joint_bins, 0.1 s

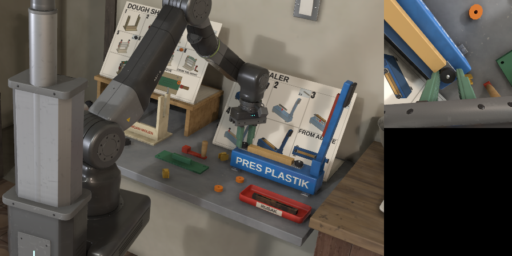R joints 23 52 71 0 57 113, 571 -289 82, 0 1 -100, -69 73 0, 28. Torso joints 461. Base. Camera -1113 -568 866, 88 24 -40, 30 -95 10

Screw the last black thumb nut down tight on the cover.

128 128 128 128 128 128 91 128 128 128 128
